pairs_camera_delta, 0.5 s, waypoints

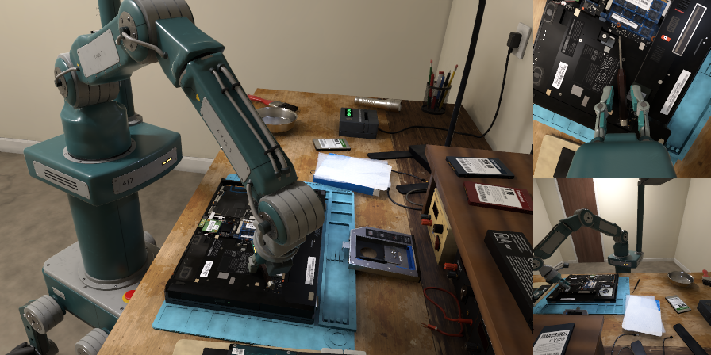R -5 149 735, -19 51 84, 95 -12 28, 24. Camera 540, 3 -87 -49

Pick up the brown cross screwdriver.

position x=+0 y=+1 z=+0 grip=-24
